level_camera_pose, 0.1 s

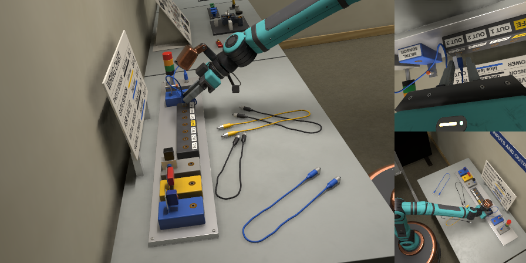R -107 553 1179, -81 58 -3, 3 -1 -100, 27. Camera 627, -7 50 86, 99 14 0
R473638545419558497503499400027

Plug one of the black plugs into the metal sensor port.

R483631544419559496506501400027
